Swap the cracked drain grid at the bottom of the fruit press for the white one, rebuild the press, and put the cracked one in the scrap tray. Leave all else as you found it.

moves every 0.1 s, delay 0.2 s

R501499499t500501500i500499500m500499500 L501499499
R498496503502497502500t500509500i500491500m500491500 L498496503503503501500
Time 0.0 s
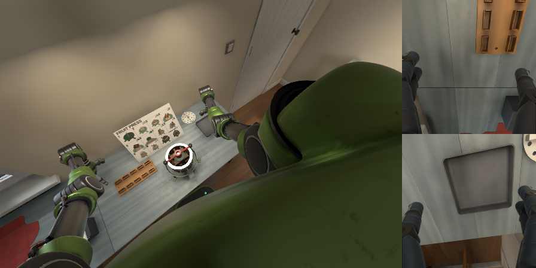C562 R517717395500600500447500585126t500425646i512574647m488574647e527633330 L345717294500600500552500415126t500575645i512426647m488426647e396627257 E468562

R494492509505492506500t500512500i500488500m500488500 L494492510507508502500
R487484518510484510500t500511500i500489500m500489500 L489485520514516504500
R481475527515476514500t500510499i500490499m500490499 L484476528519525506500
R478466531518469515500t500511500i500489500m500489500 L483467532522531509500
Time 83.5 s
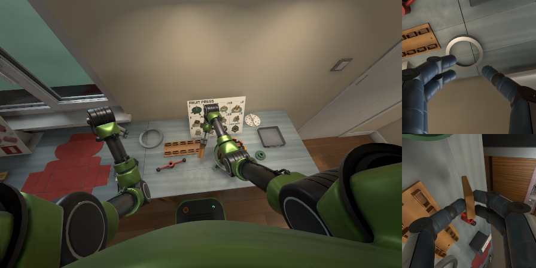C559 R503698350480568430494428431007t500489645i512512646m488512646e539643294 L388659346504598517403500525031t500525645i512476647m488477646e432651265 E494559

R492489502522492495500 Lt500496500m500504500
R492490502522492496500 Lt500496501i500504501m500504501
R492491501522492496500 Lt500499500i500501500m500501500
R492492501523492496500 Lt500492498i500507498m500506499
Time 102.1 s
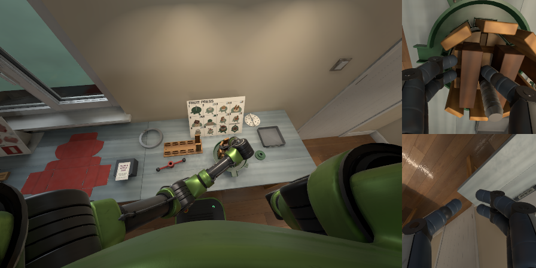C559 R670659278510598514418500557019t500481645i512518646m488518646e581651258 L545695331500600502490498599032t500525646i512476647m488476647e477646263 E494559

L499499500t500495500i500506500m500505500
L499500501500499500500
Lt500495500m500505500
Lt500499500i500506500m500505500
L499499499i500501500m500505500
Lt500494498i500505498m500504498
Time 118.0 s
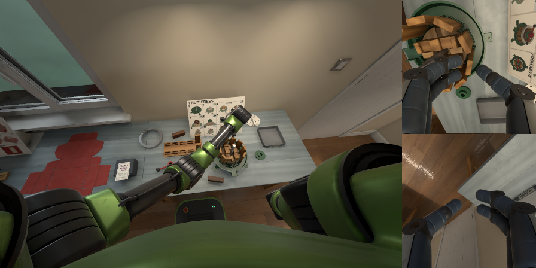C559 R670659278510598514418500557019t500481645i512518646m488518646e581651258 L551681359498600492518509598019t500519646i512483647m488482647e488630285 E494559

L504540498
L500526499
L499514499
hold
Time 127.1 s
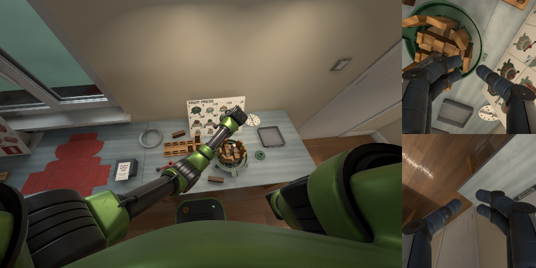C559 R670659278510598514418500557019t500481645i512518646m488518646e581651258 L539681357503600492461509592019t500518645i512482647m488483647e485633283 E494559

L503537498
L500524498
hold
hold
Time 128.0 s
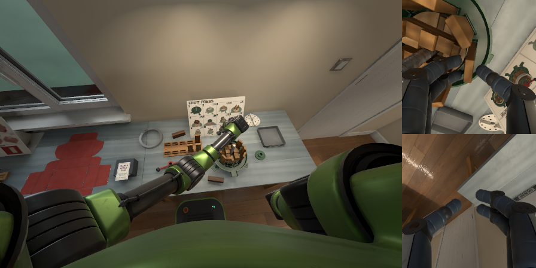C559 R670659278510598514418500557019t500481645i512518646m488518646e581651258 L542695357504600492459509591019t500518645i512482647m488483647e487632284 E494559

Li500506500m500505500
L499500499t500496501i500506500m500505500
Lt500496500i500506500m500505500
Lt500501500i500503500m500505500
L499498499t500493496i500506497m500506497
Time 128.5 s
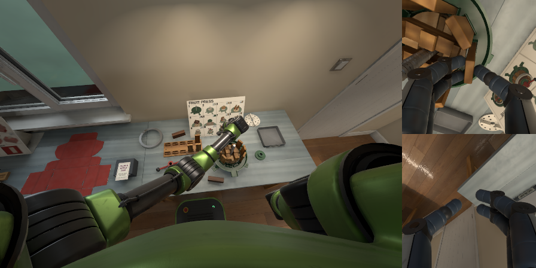C559 R670659278510598514418500557019t500481645i512518646m488518646e581651258 L542695357504600492459508591010t500515646i512488647m488488647e487632283 E494559

L499495499t500485492i500512494m500511494
L499485499t500477489i500516492m500514492
L498474499t500479490i500515493
L496462501500501500500t500480491
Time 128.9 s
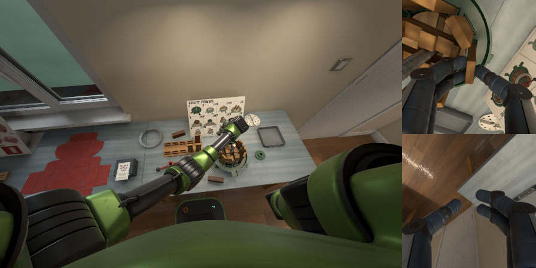C559 R670659278510598514418500557019t500481645i512518646m488518646e581651258 L542695357504600492459508591007t500514644i512490646m488490646e486632283 E494559

L491454505t500481491m500515494
L479454515500503500500
L466460527500505500500
L454471537500507500500
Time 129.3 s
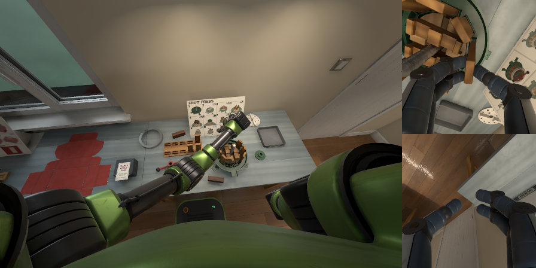C559 R670659278510598515418500557019t500481645i512518646m488518646e581651258 L541684358504600493460508591006t500513644i512490646m488489646e485632284 E494559

L448481541500508500500
L443488539500509500500
L439492533500510500500
L434494522500510500500
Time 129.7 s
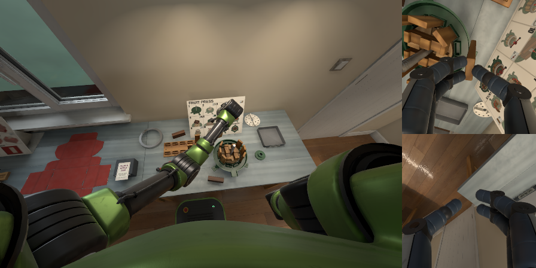C559 R670659278510598514418500557019t500481645i512518646m488518646e581651258 L528675369503600492467508594006t500512644i512490646m488489646e479632289 E494559

L430495512500510500500
L428496500500509500500
L428498491501509500500
L429503483500509500500
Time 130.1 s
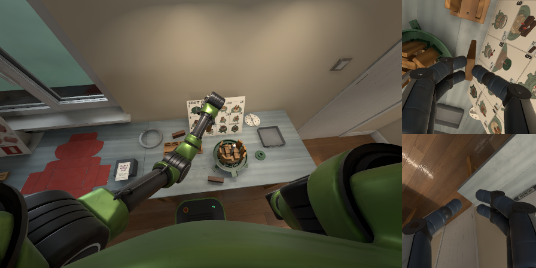C559 R670659278510598514418500557019t500481645i512518646m488518646e581651258 L508673376502600491477509597006t500512644i512489646m488489647e469637289 E494559

L433512480500509501500i500516492m500516492
L446527483500507501500
L460543487500505501500
L477556492
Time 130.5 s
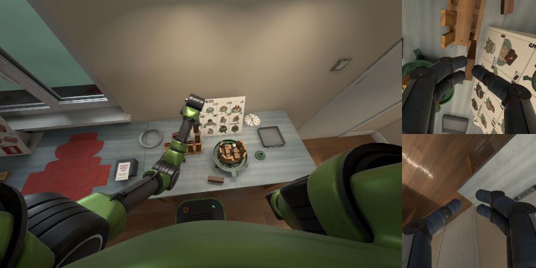C559 R670659278510598515418500557019t500481645i512518646m488518646e581651258 L487675373501600492486509599006t500512644i512489646m488489646e458644281 E494559

L488562495
L495556497
L498546498
L499529498
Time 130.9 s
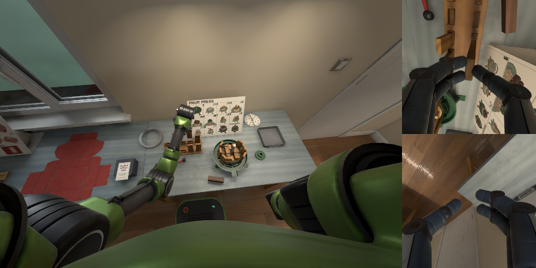C559 R671659278510598515418500557019t500481645i512518646m488518646e582651258 L479692370500600491489509599006t500512644i512489646m488489646e455647276 E494559

hold
hold
hold
hold
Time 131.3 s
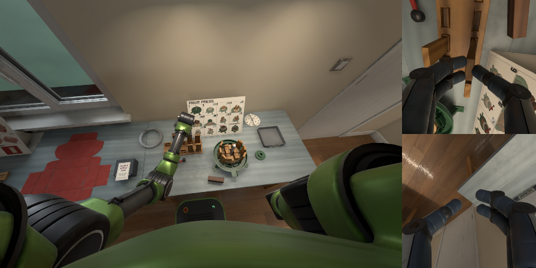C559 R671659278510598514418500557019t500481645i512518646m488518646e581651258 L479701370500600491489509599006t500512644i512489646m488489646e454648275 E494559

Lt500483492
hold
L499501500
L499503500
L499505500
L499506499
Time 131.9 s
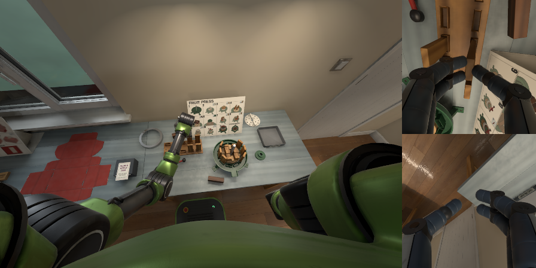C559 R671659278510598514418500557019t500481645i512518646m488518646e581651258 L479702370500600491489509599006t500512644i512489646m488489646e454648275 E494559

L499506499
L500506499
L500507499
L500507499
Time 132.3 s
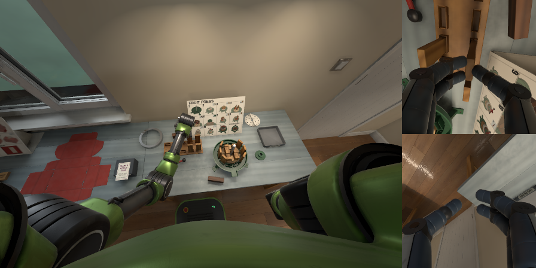C559 R671659278510598514418500557019t500481645i512518646m488518646e581651258 L479704370500600491489509599006t500512644i512489646m488489646e454648275 E494559

L499507499
L499506499
L499506498
L499507498
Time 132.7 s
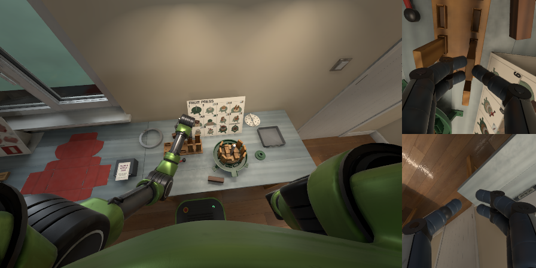C559 R671659278510598514418500557019t500481645i512518646m488518646e581651258 L479706370500600491489509599006t500512644i512489646m488489646e454648275 E494559

L499499499
hold
hold
hold
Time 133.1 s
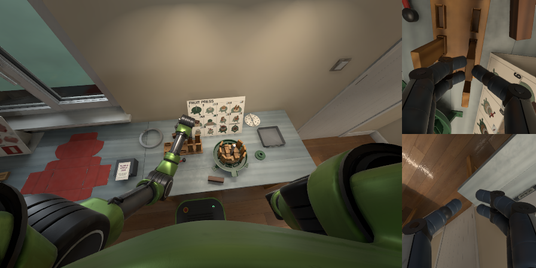C559 R671659278510598515418500557019t500481645i512518646m488518646e581651259 L479706371500600492489508599006t500512644i512489646m488489646e454648276 E494559

hold
hold
L499499498t500485493i500515493m500515493
L499498498t500493497i500507497m500507497
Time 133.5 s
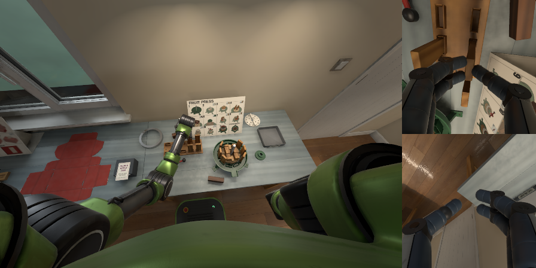C559 R671659278510598514418500557019t500481645i512518646m488518646e581651258 L479706371500600491489509599006t500512644i512489646m488489646e454648275 E494559

Lt500501500i500499500m500499500
Lt500501500i500498500m500498500
L500498499t500502500i500497500m500497500
L500495499t500503500i500497500m500497500
L500485499
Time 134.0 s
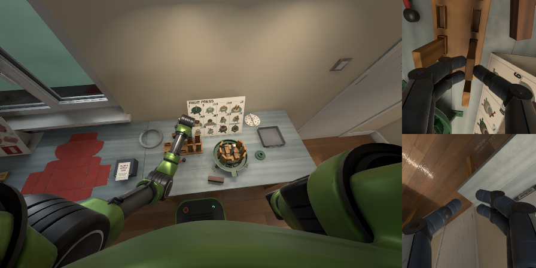C559 R671659278510598514418500557019t500481645i512518646m488518646e581651258 L479706370500600491489509599010t500514644i512487647m488487646e454648275 E494559

L500473498i500497500m500497500
L504459496501498499500t500501501i500497500
L511450493501494498500t500501501m500498500
L522449488501488496500t500501501
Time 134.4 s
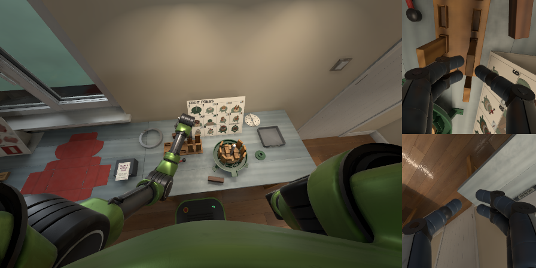C559 R671659278510598514418500557019t500481645i512518646m488518646e581651258 L479701370501600492489508599016t500517644i512484646m488484646e454648275 E494559

L533455484501482495500t500501500
L542465481501478494500t500501500
L547473480501476493500
L548478479502475493500
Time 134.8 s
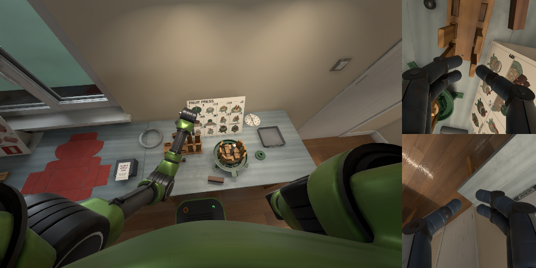C559 R671659278510598514418500557019t500481645i512518646m488518646e582651258 L487686367505600494477508597018t500518645i512482647m488483646e457648274 E494559

L549480479502475493500
L549481478503475494500
L549482478503475494500
L550483477504475494500
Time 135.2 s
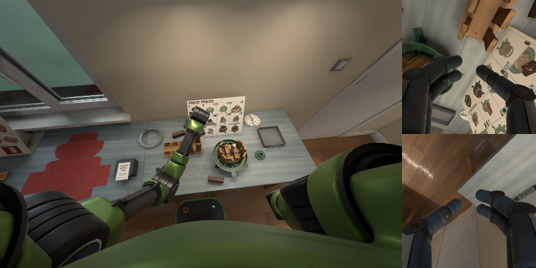C559 R670659278510598514418500557019t500481645i512518646m488518646e581651258 L502679361514599498453508588019t500519645i512482647m488483646e463647274 E494559

L550485477504474494500
L550489478505475495500
L549495479505475495500
L544509481505478496500
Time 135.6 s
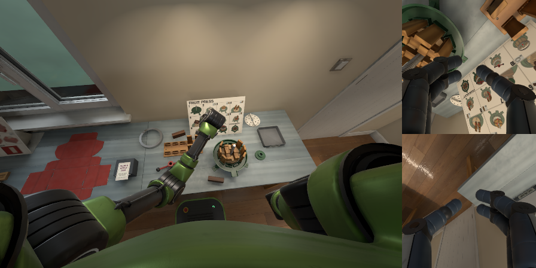C559 R670659278510598514418500557019t500481645i512518646m488518646e581651258 L518674354519598507431508572019t500519645i512482647m488483646e470645272 E494559

L536526483504482497500
L522542488502488498500
L511553493
L503552496
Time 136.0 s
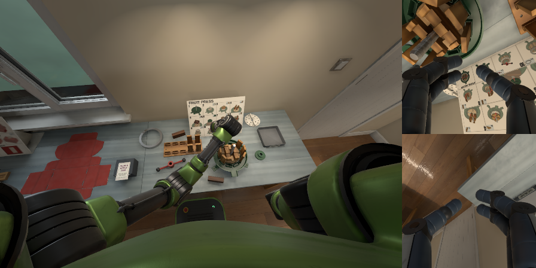C559 R670659278510598514418500557019t500481645i512518646m488518646e581651258 L531678349520596517417508555019t500519645i512482647m488483646e475644271 E494559

L500544498
L499528498
hold
hold
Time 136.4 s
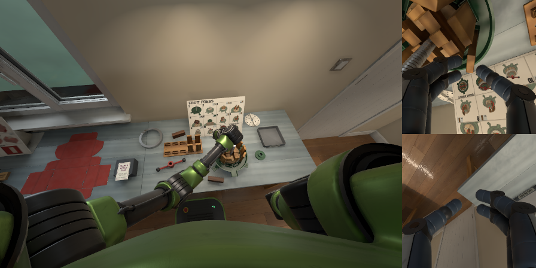C559 R670659278510598514418500557019t500481645i512518646m488518646e581651258 L533693348520596518415509551019t500519645i512482647m488483646e474645269 E494559

hold
hold
hold
L499501500501500500500t500496500i500505500m500504500
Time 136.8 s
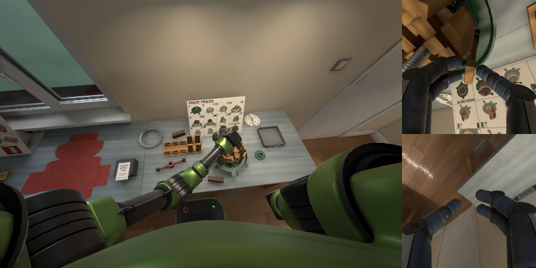C559 R670659278510598514418500557019t500481645i512518646m488518646e581651258 L533696348520596518415509552019t500519645i512482647m488483646e474645269 E494559

hold
L499502500t500496500i500505500m500504500
Lt500496500i500505500m500505500
L499500499t500496500i500505500
L499499499t500501500i500501500m500505500
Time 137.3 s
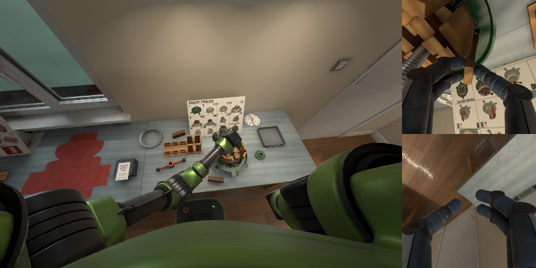C559 R670659278510598514418500557019t500481645i512518646m488518646e581651258 L533696348520596518415508552010t500515645i512487647m488487646e474645269 E494559

L499497499t500496498i500503498m500503498
L499494499t500488494i500509495m500508496
L500485499t500480490i500515493m500513494
L499474500t500479490i500515494m500514494
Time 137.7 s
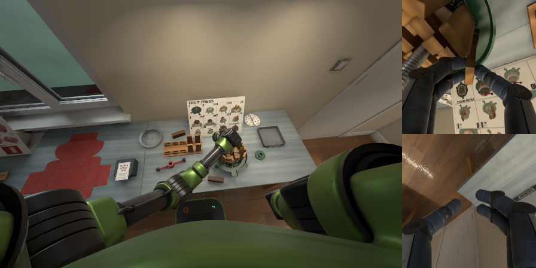C559 R670659278510598514418500557019t500481645i512518646m488518646e581651258 L533696348520596518415508552008t500514645i512489646m488489646e474645269 E494559

L497461502500502500500t500481491i500515494
L490453506500504500500
L477451513500509500500i500516493m500515493
L463455519500514500500
